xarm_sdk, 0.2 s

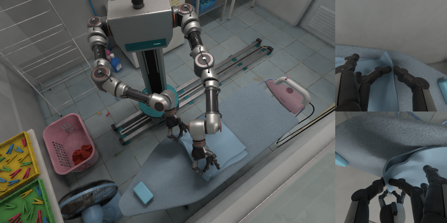R 733 107 971, 64 14 -75, -51 81 -29, 0, tips 0 -16 144, 23 78 145, 0 1 139, -23 78 145. L 920 199 969, 70 2 -71, 33 -90 29, 1, tips 0 12 143, 23 -78 145, 0 -6 141, -23 -78 145. Base. Camera 1074 65 1913, -48 1 -88, 13 99 -7
right.set_servo_cartesian([733.2, 107.4, 970.6, -158.8, 36.2, -134.7])
right.set_gripper_position(0)
right.move_thumb(0.0, -16.4, 144.3)
right.move_index(23.0, 78.1, 144.8)
right.move_middle(0.0, 1.1, 138.6)
right.move_ring(-23.0, 77.5, 145.1)
left.set_servo_cartesian([919.6, 198.6, 968.9, 157.8, -39.6, 34.5])
left.set_gripper_position(4)
left.move_thumb(0.0, 12.3, 143.3)
left.move_index(23.0, -77.9, 145.2)
left.move_middle(0.0, -6.1, 141.1)
left.move_ring(-23.0, -77.5, 144.8)
base.move(0.0, 0.0, 0.0)

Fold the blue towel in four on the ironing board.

right.set_servo_cartesian([727.4, 120.9, 996.0, -158.3, 36.2, -134.4])
right.move_thumb(0.0, 13.0, 128.0)
right.move_index(23.0, 78.3, 144.4)
right.move_middle(0.0, -25.4, 122.0)
right.move_ring(-23.0, 78.4, 145.2)
left.set_servo_cartesian([913.2, 212.1, 994.0, 157.2, -39.3, 34.9])
left.set_gripper_position(0)
left.move_thumb(0.0, -14.4, 128.0)
left.move_index(23.0, -78.0, 144.5)
left.move_middle(0.0, 25.2, 120.8)
left.move_ring(-23.0, -77.8, 144.9)
